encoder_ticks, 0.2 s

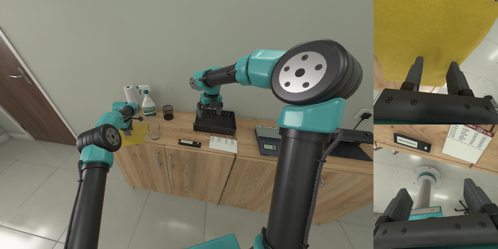R joints -9 25 97 -22 63 20, 606 -275 284, 0 0 -100, 0 -100 0, 94. L joints -6 72 43 -21 70 -88, 843 200 42, -1 0 -100, -98 21 1, 44. Camera 52 -20 711, 74 -18 -65, -24 -97 0
1943,2328,3154,1795,2769,2278,94,1983,2862,2534,1805,2840,1046,44

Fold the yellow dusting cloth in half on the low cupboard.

1943,2328,3154,1795,2769,2278,94,1990,2877,2529,1809,2825,1041,44
